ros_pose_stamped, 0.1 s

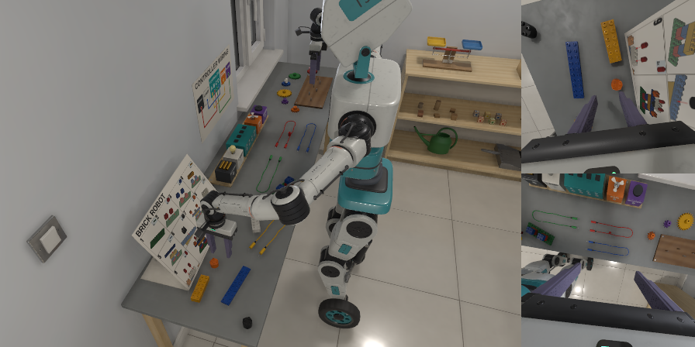R 270 -410 1095, 0 0 -100, 0 -100 0, 128. L 448 445 804, 0 -1 -100, 100 -9 0, 52. Base. Camera 66 1166 1897, 22 -71 -67, -96 -27 -3
right_pose: {position: {x: 0.2698, y: -0.4100, z: 1.0954}, orientation: {x: -1.000, y: 0.000, z: 0.000, w: 0.001}}
right_gripper: {position: 0.1280}
left_pose: {position: {x: 0.4481, y: 0.4450, z: 0.8043}, orientation: {x: 0.738, y: 0.675, z: -0.003, w: 0.002}}
left_gripper: {position: 0.0516}
base: {forward: 0.0000, left: 0.0000, turn_left: 0.000}

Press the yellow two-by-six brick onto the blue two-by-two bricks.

right_pose: {position: {x: 0.2699, y: -0.4100, z: 1.0955}, orientation: {x: -1.000, y: 0.000, z: 0.000, w: 0.001}}
left_pose: {position: {x: 0.4648, y: 0.4951, z: 0.8038}, orientation: {x: 0.726, y: 0.687, z: 0.002, w: -0.001}}
base: {forward: 0.0000, left: -0.0001, turn_left: 0.000}
